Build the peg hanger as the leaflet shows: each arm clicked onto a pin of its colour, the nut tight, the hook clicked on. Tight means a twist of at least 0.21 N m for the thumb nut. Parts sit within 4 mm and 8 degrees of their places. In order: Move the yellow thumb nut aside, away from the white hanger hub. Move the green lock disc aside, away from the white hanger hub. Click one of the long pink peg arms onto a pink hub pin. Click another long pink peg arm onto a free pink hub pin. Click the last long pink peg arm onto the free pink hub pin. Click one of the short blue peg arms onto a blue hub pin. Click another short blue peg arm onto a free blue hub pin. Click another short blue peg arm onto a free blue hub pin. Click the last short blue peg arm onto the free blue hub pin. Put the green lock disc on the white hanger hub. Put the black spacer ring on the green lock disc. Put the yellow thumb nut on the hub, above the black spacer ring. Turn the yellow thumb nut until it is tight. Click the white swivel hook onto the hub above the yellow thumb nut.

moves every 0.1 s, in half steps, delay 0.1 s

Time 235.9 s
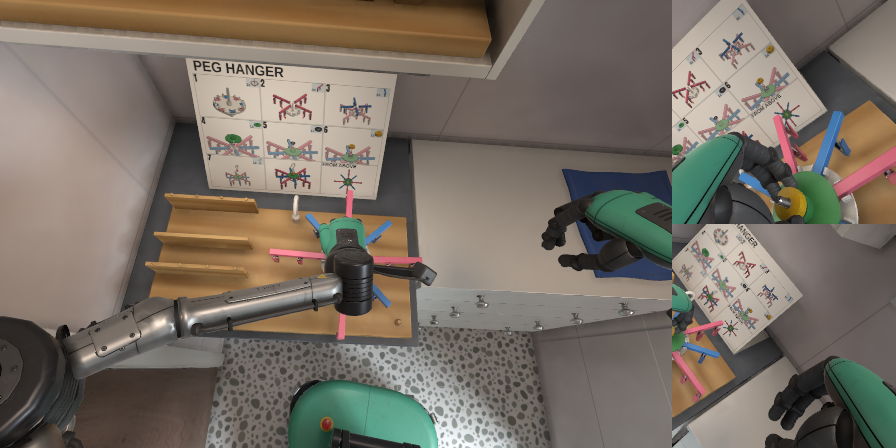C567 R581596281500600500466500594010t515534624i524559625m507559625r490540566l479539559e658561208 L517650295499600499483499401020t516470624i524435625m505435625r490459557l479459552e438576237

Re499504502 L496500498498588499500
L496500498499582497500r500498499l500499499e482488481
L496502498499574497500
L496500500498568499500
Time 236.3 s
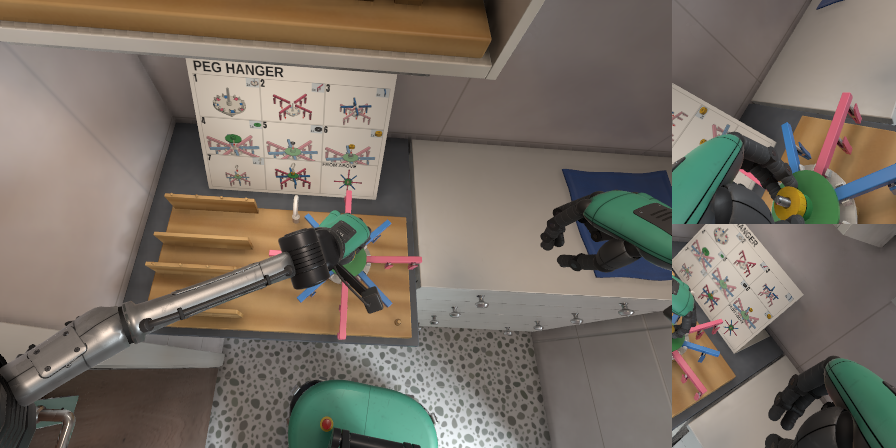C567 R581596281500600500466500594010t515534624i524559625m507559625r490540566l479539559e658561208 L517649295500600500429500430020t516470624i524434625m505435625r490457556l478458551e434573232

L495500502498566499500
L497500503496570500500e509534510
L497500501496574500500
L498500499496566498500
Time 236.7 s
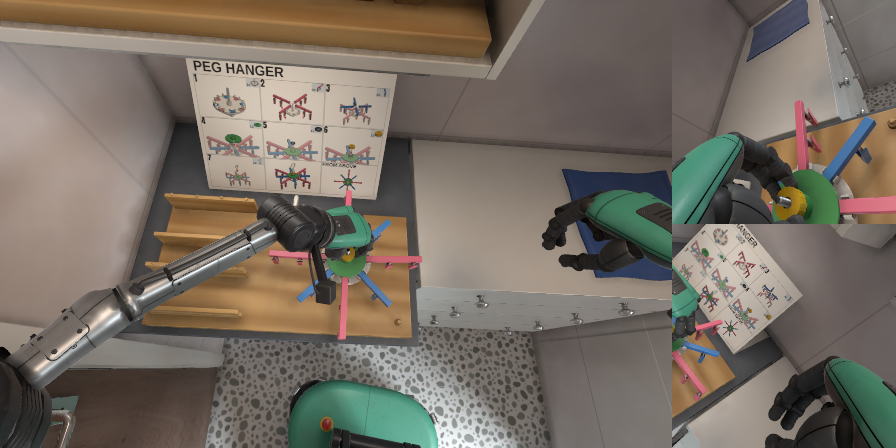C567 R581596281500600500466500594010t515534624i524559625m507559625r490540566l479539559e658561208 L516649296499600501403500474020t516470624i524434625m505435625r490457556l478458551e436578235

L498500499499538497500
L498500499
hold
hold
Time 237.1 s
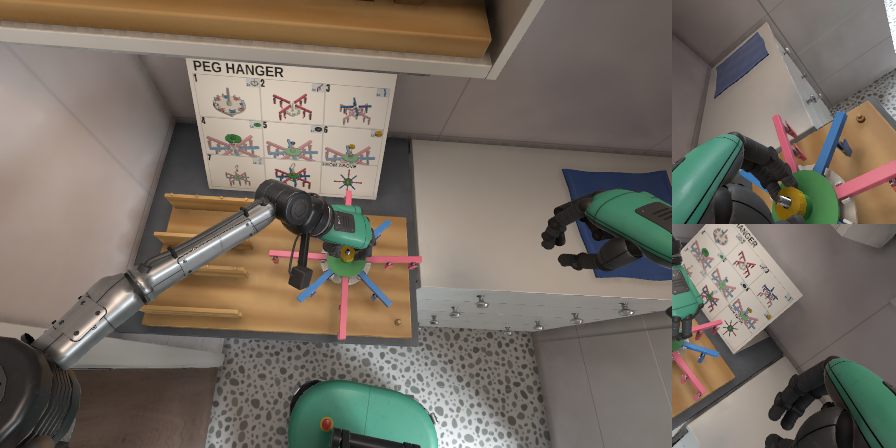C567 R581596281500600500466500594010t515534624i524559625m507559625r490540566l479539559e658561208 L517649296501600501400501491020t516470624i524434625m505435625r490457556l478458551e438580236

L498500499497522501500
L499502502497546503500
L499502502497564503500t501470487
L502502501497572501500
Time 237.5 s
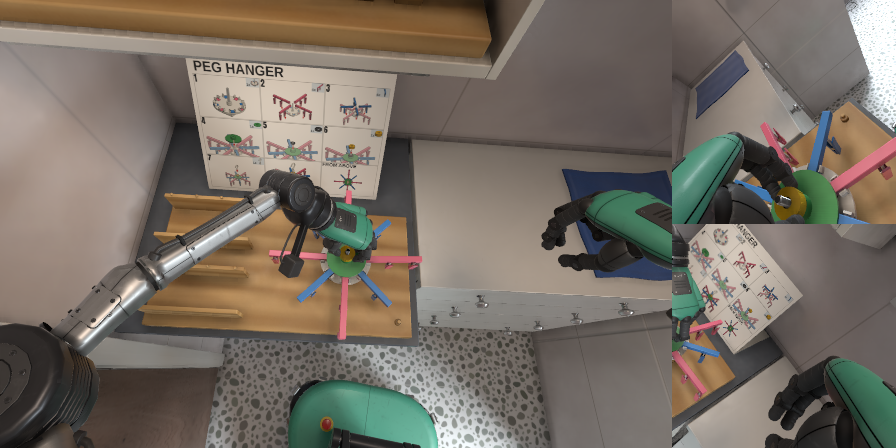C567 R581596281500600500466500594010t515534624i524559625m507559625r490540566l479539559e658561208 L517649296500600501402500520020t516470624i524434625m505435625r490457556l478458551e443582241

L502502501497576501500
L502500501497572501500
L502500501497546501500
hold
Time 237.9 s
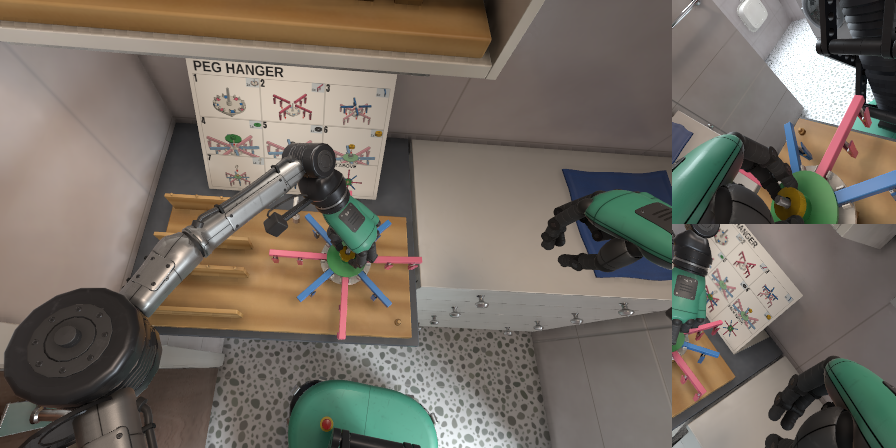C567 R581596281500600500466500594010t515534624i524559625m507559625r490540566l479539559e658561208 L517649296501600500422501563020t515470624i524435625m505435625r490457556l478458551e454584249

hold
hold
Lt500484495i499509498m501508497
L500500500500496500500t501500500i500500501m500501500
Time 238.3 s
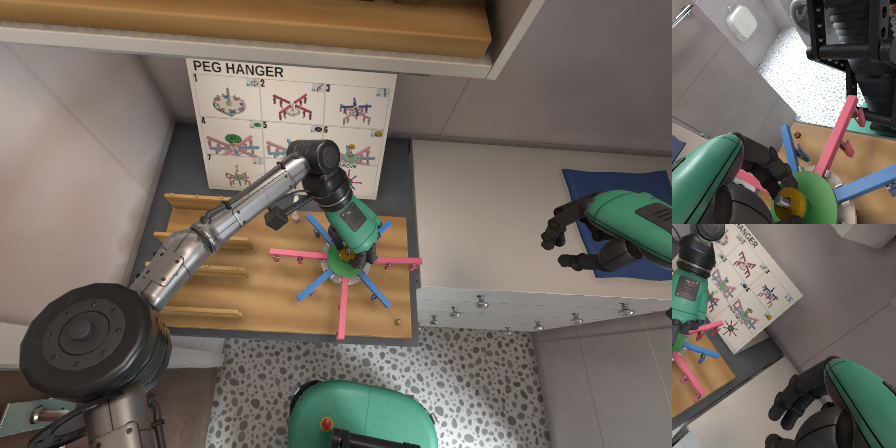C567 R581596281500600500466500594010t515534624i524559625m507559625r490540566l479539559e658561208 L517649296500600500423501563021t515471624i524435625m505435625r490457556l478458551e455584249

L500500500500488500500t500501500i500499500m500499500
L498502499502474501500t500501500i500498500m499498500
L496502498502446501500t500501500i500498500m500498500e452490469
L494500498502420501500t500502500i500497500m500498500
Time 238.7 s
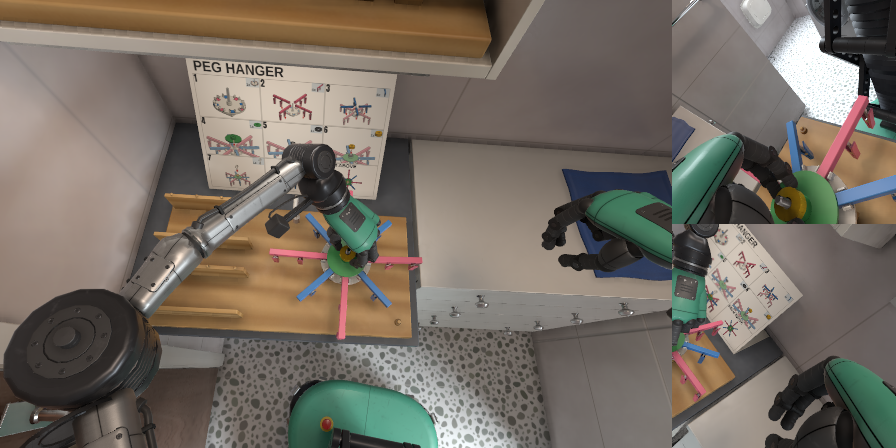C567 R581596281500600500466500594010t515534624i524559625m507559625r490540566l479539559e658561208 L517650296500600500411500545026t515473624i525432626m505432625r490457556l478458551e449584246

L494498498503406499500t500506500i499494500m500495500r500502504l500501503
L496498498503404499500t500505500m501494500e441482449
L499496497502410496500i499497500r500502507l501502506
L503496497502418496500i500501500m501499500r500500504l500501504
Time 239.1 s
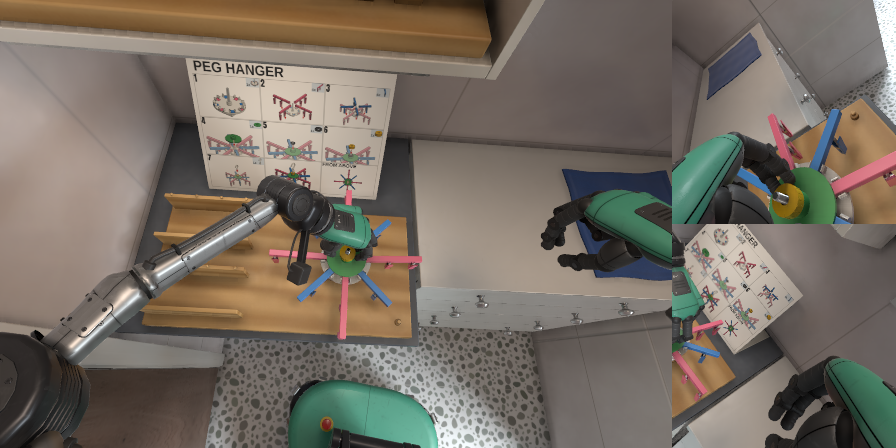C567 R581596281500600500466500594010t515534624i524559625m507559625r490540566l479539559e658561208 L516649296500600500402500478037t515478624i524427626m506426625r490459560l478460554e437580235

L503500497503424499500m500502500r500500504l500500503
L503500499502428501500m500502500r500500502l500500502
L502498496500428500500r500500502
L503498497500422500500r500500502e494518493
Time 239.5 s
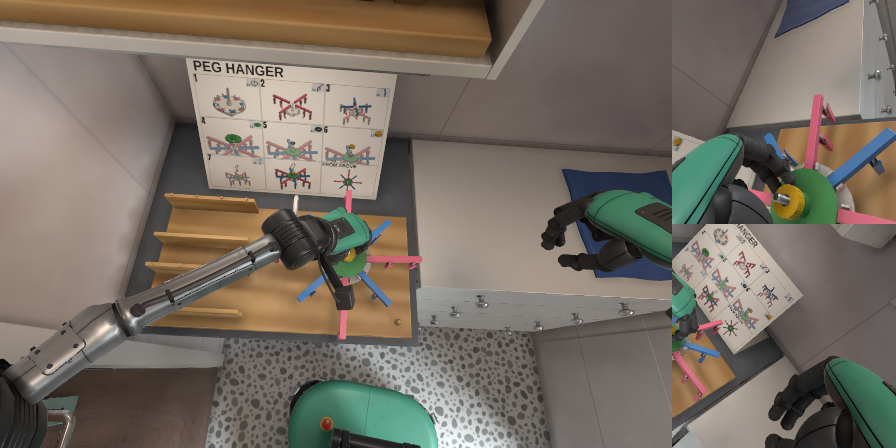C567 R581596281500600500466500594010t515534624i524559625m507559625r490540566l479539559e658561208 L516650295500600499428499431036t515479624i524428626m506428625r490459564l478460558e433578231

L502500501502416501500l501500501
L499500502504410502500r500501501
L501498503504406502500r500501501
L503498503502402501500l500501501
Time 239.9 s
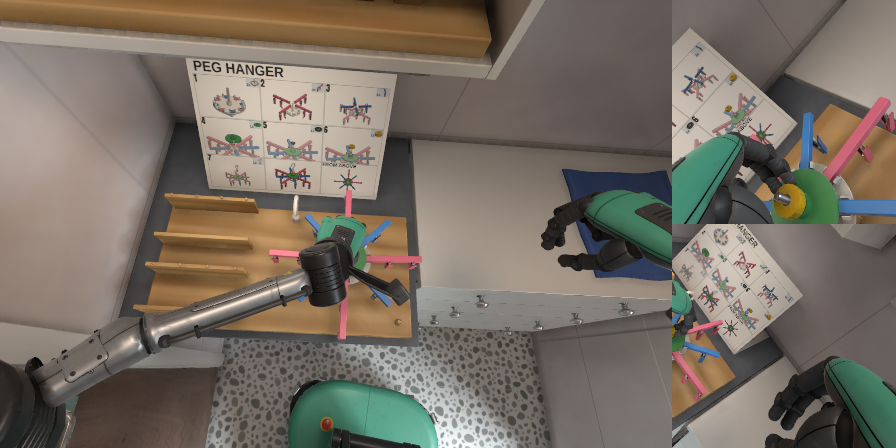C567 R581596281500600500466500594010t515534624i524559625m507559625r490540566l479539559e658561208 L516650295501600500485500401036t515479624i524428626m506428625r490460566l479460559e437583235

L503498503502402501500e561514556
L502500501501428503500
L503500499501466503500
hold
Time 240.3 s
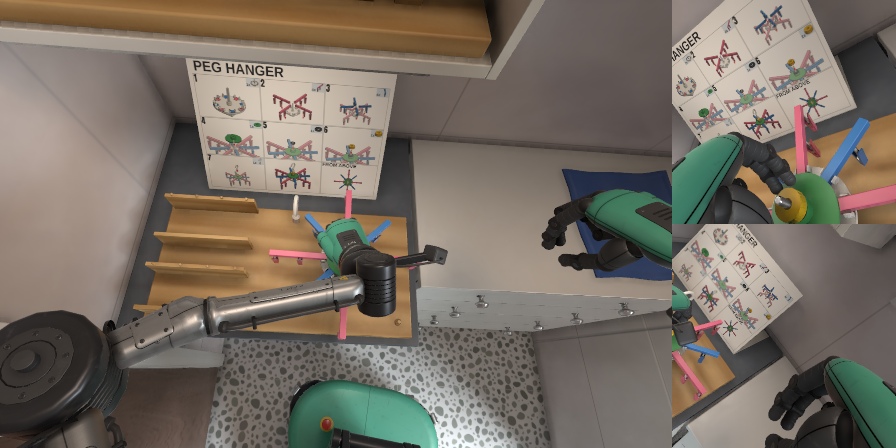C567 R581596281500600500466500594010t515534624i524559625m507559625r490540566l479539559e658561208 L517650296501600501535500406036t515479624i524428626m506428625r490460566l478461560e446585243

hold
hold
hold
Lt500497500i500504500m500503500
L501498498497502501500t500492500i500506500m500509500
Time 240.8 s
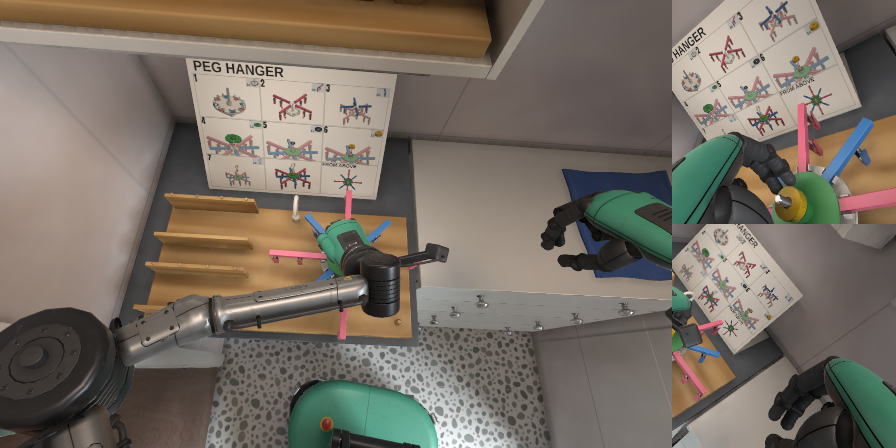C567 R581596281500600500466500594010t515534624i524559625m507559625r490540566l479539559e658561208 L517650295500600500535500406035t515478624i524428626m506428625r490460566l478461560e446585243

L501498498498504499500t500490500i500506500m500510500
L500498500500504500500t500496500i500506500m500505500
L501500498500506500500t500501500i500502499m500501499
L501500498500508500500t501488497i499507498m500507497r500500498l500499499
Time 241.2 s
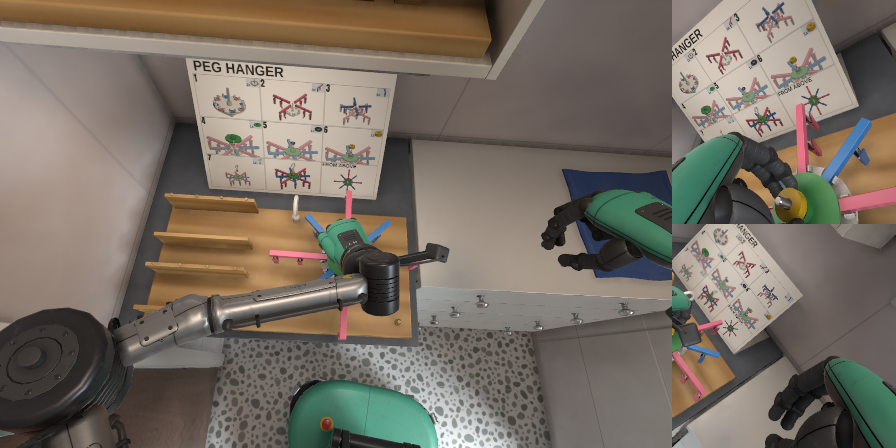C567 R581596281500600500466500594010t515534624i524559625m507559625r490540566l479539559e658561208 L517649295500600500533500405024t515473625i524434626m506434626r490460566l478461560e446585243

L499500497500516500500t502475491i498512495m500513494r500500497l501500497
L498500499500530500500t502475491l501499497
L498500499498562499500t501477492i498513496r500500497
L496500498498590499500t501477492i498514496m499513495r500500497l501499497e449480452
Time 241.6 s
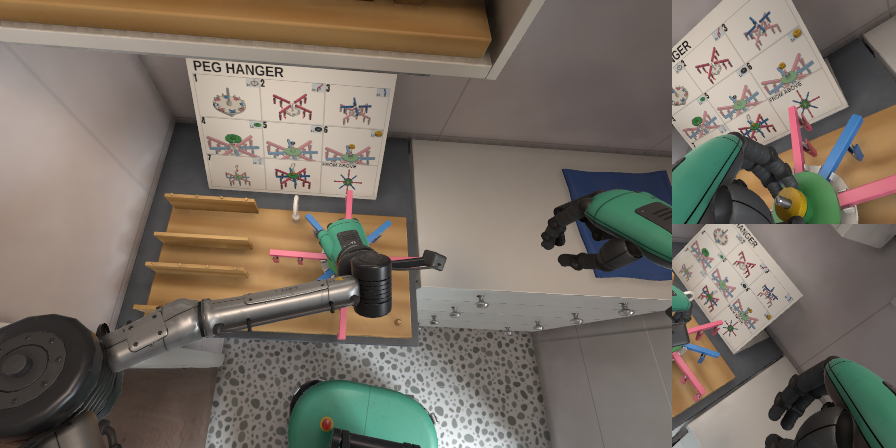C567 R581596281500600500466500594010t515534624i524559625m507559625r490540566l479539559e658561208 L517650295500600500515500401021t516471624i524435625m506435625r490460563l479461557e440584238

L496502498498600499500
L497502497498596499500t502473490i497515495m499514494r500500497l500500498e467482464
L496500498501570498500t502471488i497517495m500516494r500500497l500500498
L498500499501532498500t502469487i497518494m500516493l500500498
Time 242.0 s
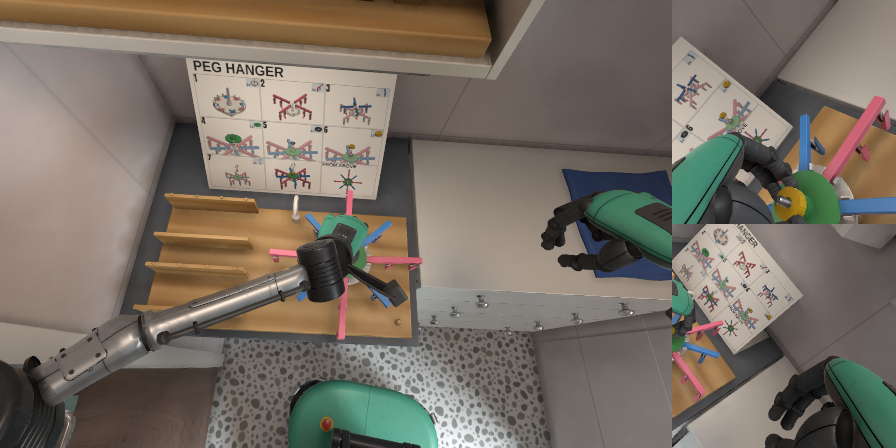C567 R581596281500600500466500594010t515534624i524559625m507559625r490540566l479539559e658561208 L517649296499600500448499414021t516471624i524434625m505435625r490460560l479460554e433580231

Lr500499498l500499498
Lt500470487r500499498l500499498
hold
L499502497498514499500
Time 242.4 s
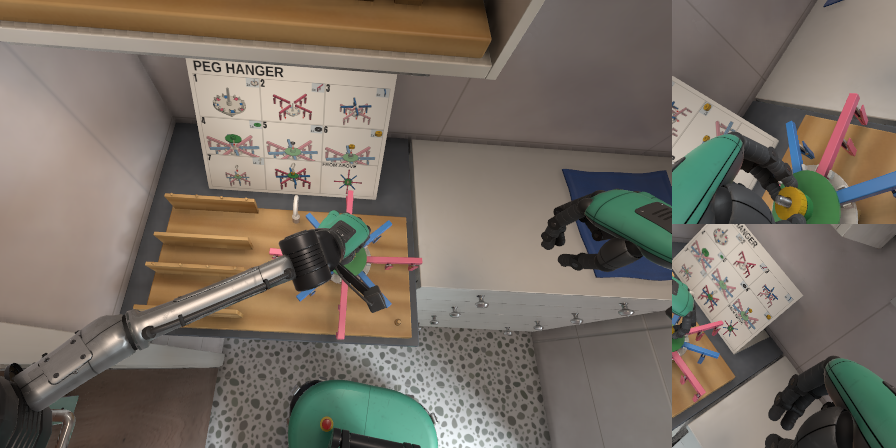C567 R581596281500600500466500594010t515534624i524559625m507559625r490540566l479539559e658561208 L516649296500600500442500419020t517470624i524434625m505435625r491459557l479459551e433580231

L499502497498538499500r499499499l500499499
L498500499498552499500
L498500499500558500500
L498500499500560500500t498470488r500498499
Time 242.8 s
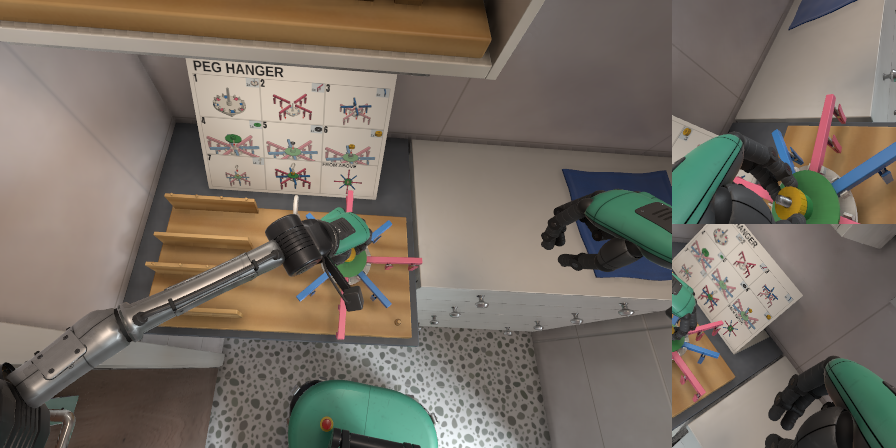C567 R581596281500600500466500594010t515534624i524559625m507559625r490540566l479539559e658561208 L516649296500600500418500442020t518470624i524434625m505436625r490458556l478458551e433580231

L498500499497562501500
L499500497497546501500
L499500497498522499500
hold
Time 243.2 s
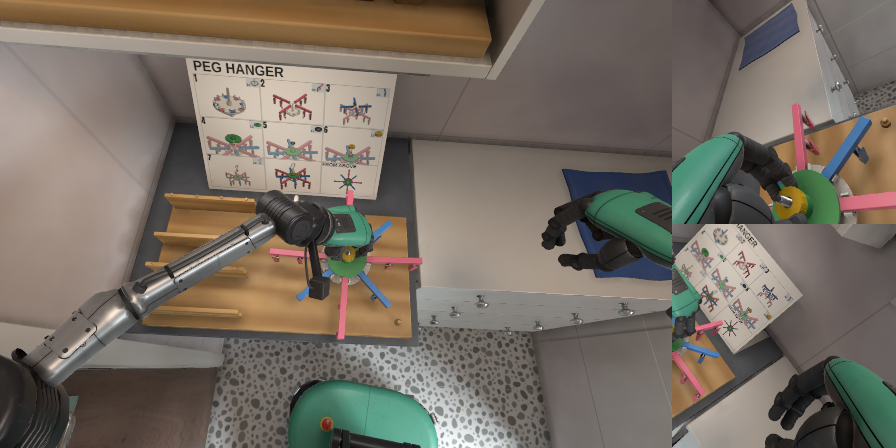C567 R581596281500600500466500594010t515534624i524559625m507559625r490540566l479539559e658561208 L517649296501600500405500470020t519470624i524434625m505436625r490457555l478458550e435581233

Lt495470487m501514494
L497500497500502500500t497471488
Lt497486496i499509498m501507498
L497500497499498502500t500501500i499500500m499500500
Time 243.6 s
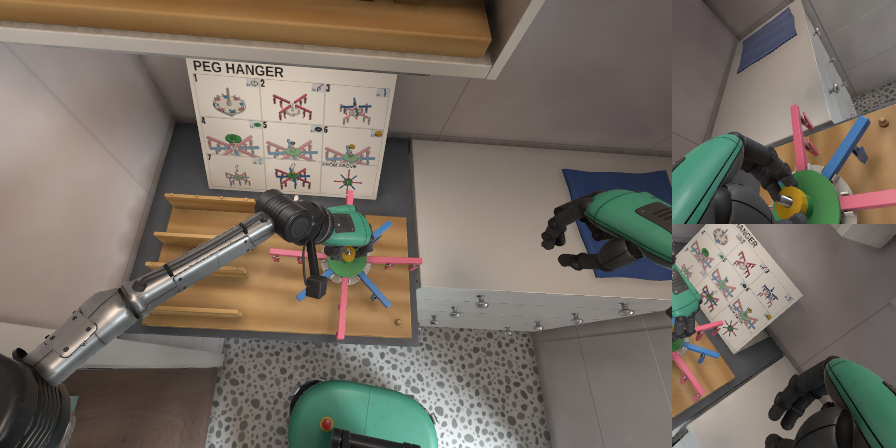C567 R581596281500600500466500594010t515534624i524559625m507559625r490540566l479539559e658561208 L517649296501600500405501470021t519470624i524434626m505436625r490457555l478458550e435582233

L499500497499492502500i500499500m499499500e498490499
L500502496500484500500t500502500i500499500m500499500
L497502497499466502500t499502500i500499500m500498500
L499502497499444502500t500503500i500497500m500497500
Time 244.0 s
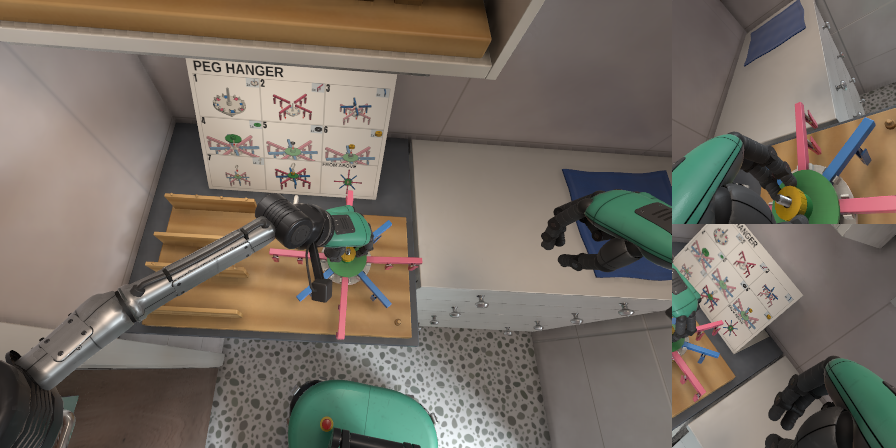C567 R581596281500600500466500594010t515534624i524559625m507559625r490540566l479539559e658561208 L516649296500600500410500457026t519473624i524431626m504433625r490457555l478458550e434580232

L500502496500432500500t498506500i500495499m501494499r500501502l500501501
L502500496502426501500t497505500i500495499m501494499r500502506l501502505e493512491
L503498499502424501500i500498500m502496500r500502504l500502504
L501498503503446499500t498501500i500501500m501500500r500502506l501502506e504522502
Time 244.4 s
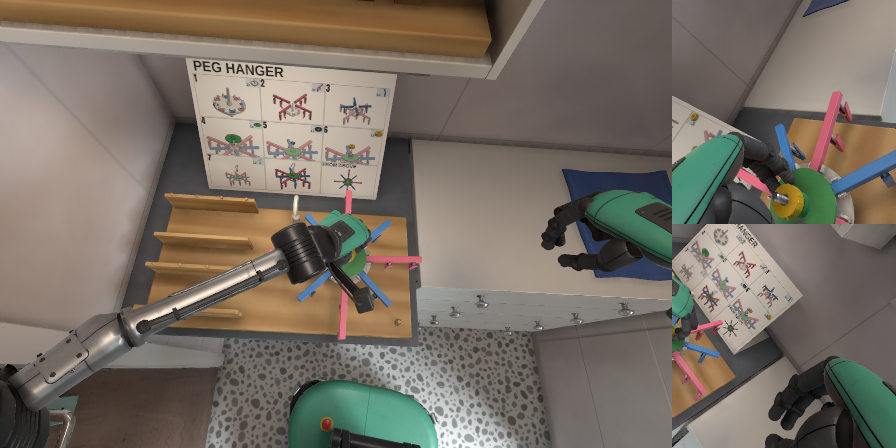C567 R581596281500600500466500594010t515534624i524559625m507559625r490540566l479539559e658561208 L516650295500600499444499417037t516478624i524426625m505427625r490459560l479460554e433581231

L501498503503476499500r500501505
Lm500502500l501500504
Lt499500500i500501500l500500502
Lt499499500i500501500r500500502
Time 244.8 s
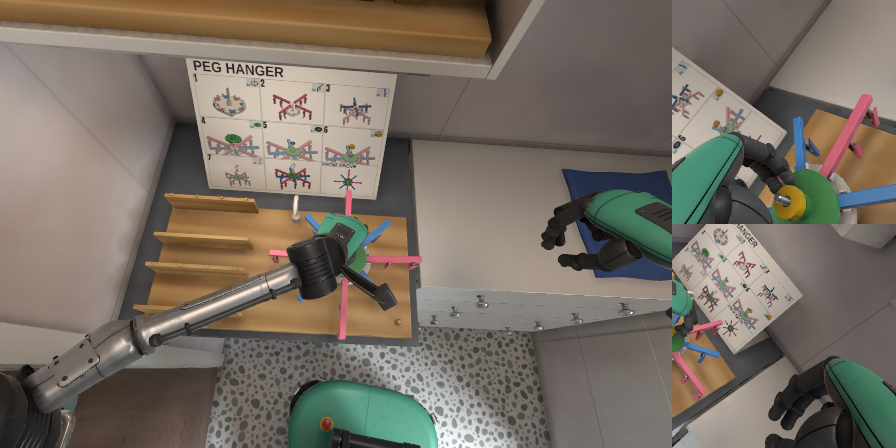C567 R581596281500600500466500594010t515534624i524559625m507559625r490540566l479539559e658561208 L516650296500600500453500411035t515478624i524428625m506428625r490460565l479461559e433583231

L500498500500502500500t499494500i500507500m500506500l500500501
L500498500500504500500t500492500i500508500m500508500
Lt501493499i499503499m500503499r500500499l501500500
L501500498500504500500t502485496i499506498m500506498r500500497l500500498
L501500498500506500500t503474490i498512496m500511495l501500497
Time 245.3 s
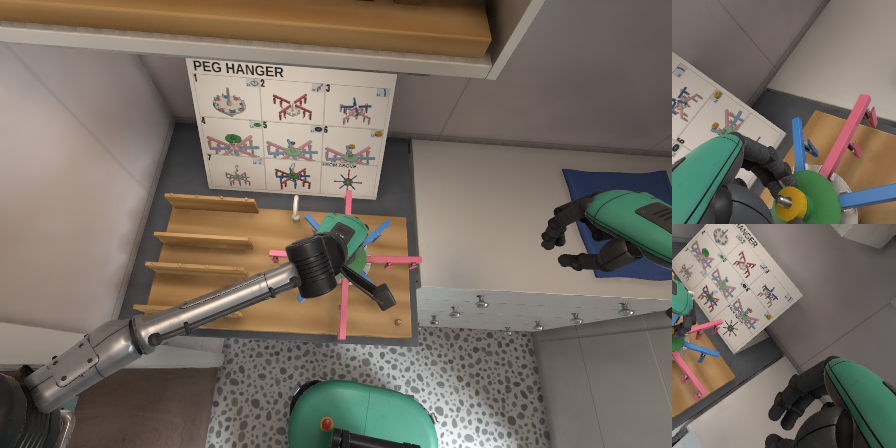C567 R581596281500600500466500594010t515534624i524559625m507559625r490540566l479539559e658561208 L516650296500600500452500412025t515472624i524432625m506433625r490460566l479461559e433583230

L500498500500506500500t503472489i498515495m499513494r500500497
L500498500500514500500t503472489i498517495m499515494r500500497l501499497
L500498500500524500500i498518495m499515494r500500497
L500498500500544500500t502472489r500500497l500500498
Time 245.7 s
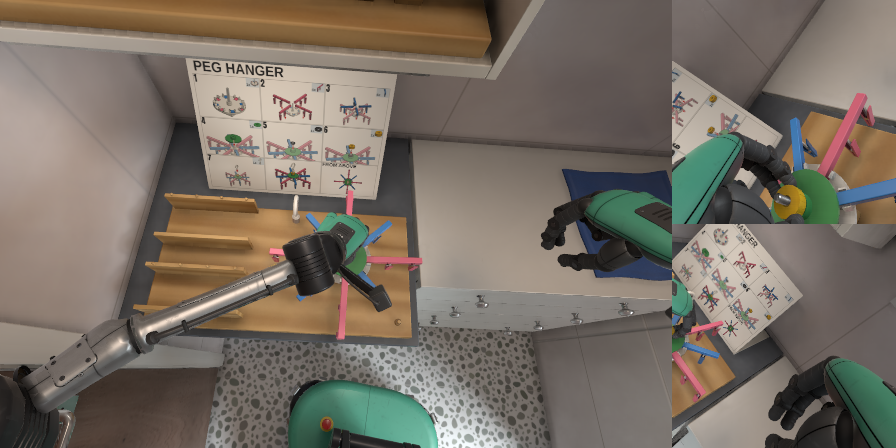C567 R581596281500600500466500594010t515534624i524559625m507559625r490540566l479539559e658561208 L516650296500600500444500417021t516470623i524433625m505435624r490460562l479460556e433583230

L500498500498564499500r500500497l500500498
L499498497498574499500
L501498498500576500500t496471488m501511496r500499497l500499498
L502498496500554500500
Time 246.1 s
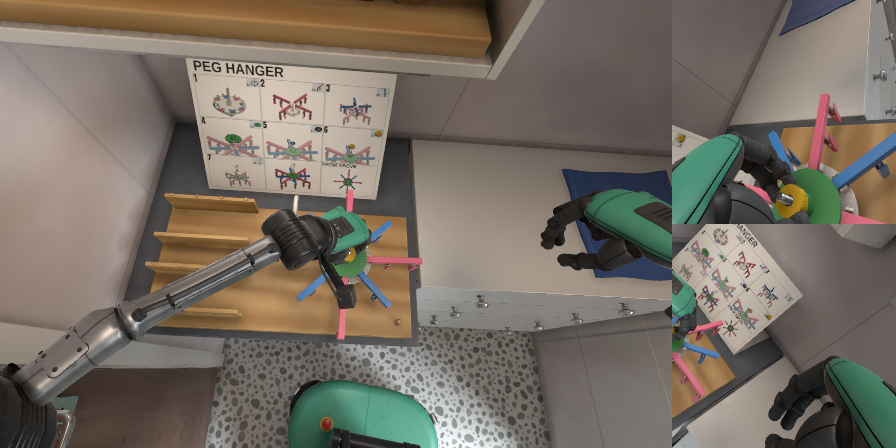C567 R581596281500600500466500594010t515534624i524559625m507559625r490540566l479539559e658561208 L516649296500600500413500450019t521470624i524432626m504439623r490460559l479460553e434583232

Lt493472488i498520493m501507497l500499498
L502500494500506500500
Lt491472488r499499499l500499499
Lt493476490i497516495m501506497
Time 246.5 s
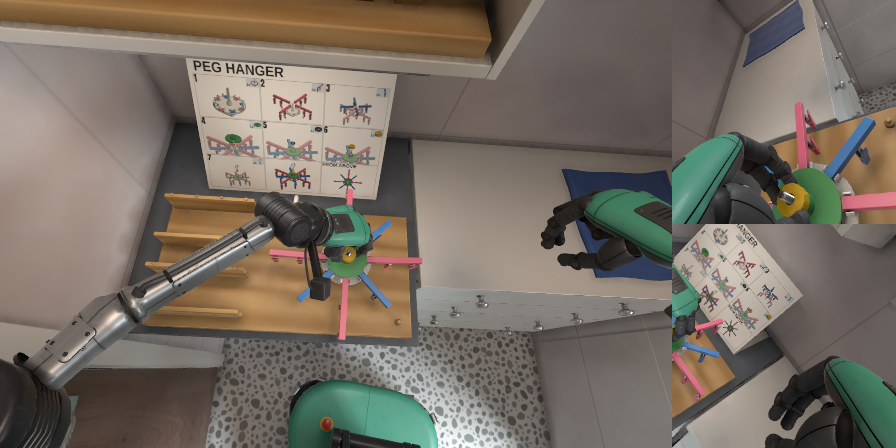C567 R581596281500600500466500594010t515534624i524559625m507559625r490540566l479539559e658561208 L516649296501600500406501465019t522469624i524432625m505439623r490459557l479459551e435583232

L502500496499498502500t496490497i499507498m501503499r500499500
L502500496499496502500t500501500i500499500m500501500r501501501l500501500
L500498496500494500500t500501500m500499500
L500498496500492500500t500501500i500498500m500498500
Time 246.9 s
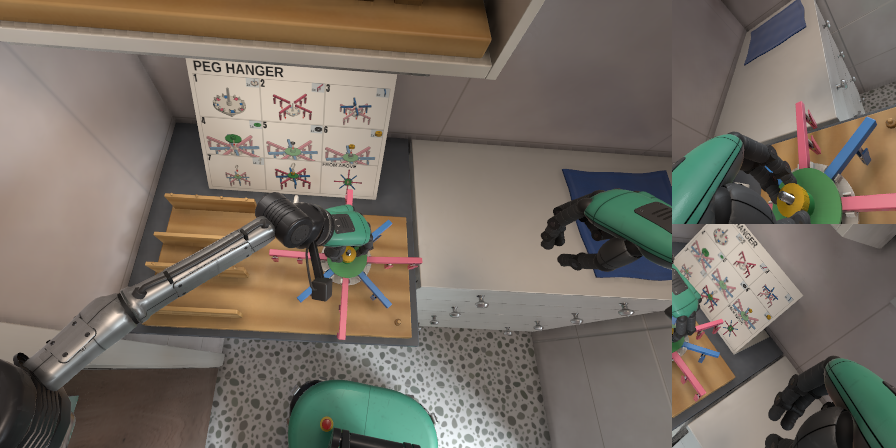C567 R581596281500600500466500594010t515534624i524559625m507559625r490540566l479539559e658561208 L516649296500600500407500463022t523471624i524431625m505438624r491459557l478459551e434583232

L500498496500492500500t499501500i500498500m500497500
Lt499504500i500496500m500495500l500500501
L500488500t496507500i500496500m501492501r499501502l500500503
L496478505t495506500i500499500m501491501r499499505l500501503
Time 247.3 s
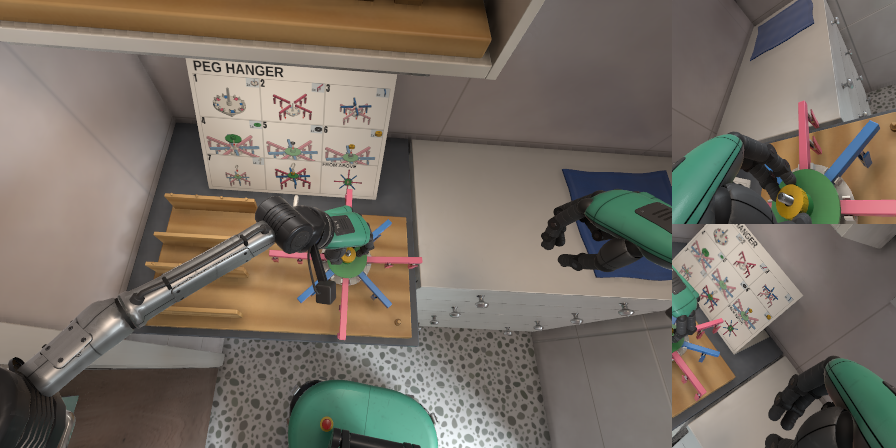C567 R581596281500600500466500594010t515534624i524559625m507559625r490540566l479539559e658561208 L516649296501600500409500459029t522474624i524428626m504433624r491460557l478459552e434583232

L477476527500510500500t495504501m502493501r499500505l501501505
L452482556499524502500t496502501i499501500m501498501r500501504
L436490573499532502500m501501500r500501503l500500503e525502528
L431496579499534502500m500502500r500500502l500500502e537504540
